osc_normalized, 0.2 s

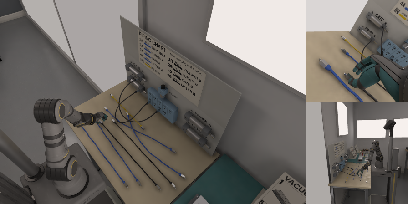R 355 250 29, 10 17 -98, 99 2 11, 21, tips 13 22 104, 18 55 105, 4 56 105. Base. Camera 106 -515 1058, 43 49 -75, 76 -65 1

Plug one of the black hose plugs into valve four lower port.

[0.001, -0.002, -0.046, 0.000, 0.000, 0.000, 0.47, 0.000, 0.000, 0.000, 0.000, 0.000, 0.000, 0.000, 0.000, 0.000, 0.000, 0.000, 0.000]
